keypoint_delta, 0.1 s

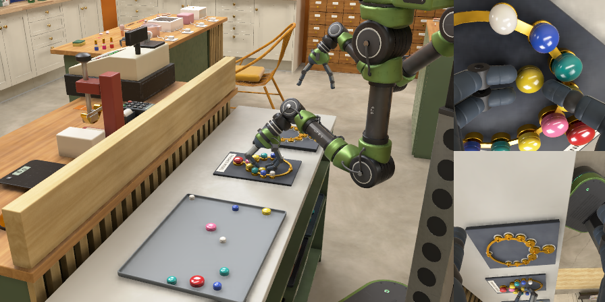R 391 616 2105, -8 97 -25, 95 0 -32, 126, tips 0 -75 146, 12 74 147, -12 74 147. L 124 771 1570, -14 99 -2, -98 -14 -15, 23, tips 0 20 130, 12 -19 131, -12 -19 131. Base. Camera 1608, 0 41 91, 100 0 0

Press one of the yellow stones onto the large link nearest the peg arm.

R500500500 L502503500495498499504500500t500500500i500500500m500500500 B500500500
